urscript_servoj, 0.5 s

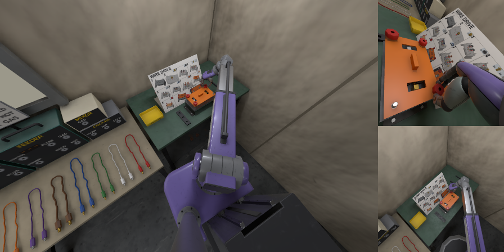R joints 39 87 216 37 -88 -93, 647 -340 125, 0 0 -100, 61 79 0, 21, tips 15 29 122, 24 65 123, 7 65 123, -8 31 76, -18 32 68. Torso joints 713. Base. Camera 16 139 827, 45 -23 -86, -46 -89 0
servoj([0.6803, 1.5181, 0.216, 0.6437, -1.5443, -1.6194])
rq_move(197)
set_thumb([0.015, 0.029, 0.122])
set_index([0.024, 0.065, 0.123])
set_middle([0.007, 0.065, 0.123])
set_ring([-0.008, 0.031, 0.076])
set_little([-0.018, 0.032, 0.068])
set_torso([0.713])
set_base([0.000, 0.000, 0.0000])

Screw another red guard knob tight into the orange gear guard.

servoj([0.6786, 1.5146, 0.172, 0.6189, -1.3077, -1.2960])
rq_move(239)
set_thumb([0.019, 0.055, 0.111])
set_index([0.022, 0.051, 0.119])
set_middle([0.006, 0.051, 0.116])
set_ring([-0.008, 0.029, 0.069])
set_little([-0.015, 0.030, 0.060])
set_base([0.000, 0.000, -0.0003])
